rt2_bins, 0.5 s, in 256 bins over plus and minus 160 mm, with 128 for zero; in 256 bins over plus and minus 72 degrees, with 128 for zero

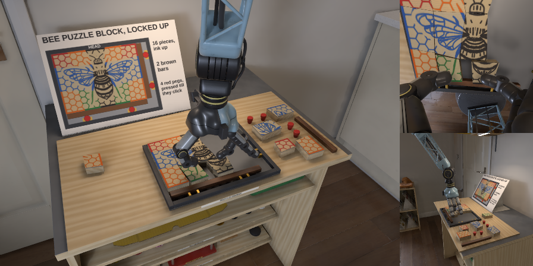R 662 -30 62, 5 2 -100, -32 -95 -4, 51, tips 0 -38 160, 30 125 157, 0 36 162, -30 122 160. Camera 263 371 591, 58 -54 -62, -68 -74 1

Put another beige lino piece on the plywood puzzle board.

0 115 107 128 126 132 128 169 128 128 128 128 128 128 128 128 128 128 129 127
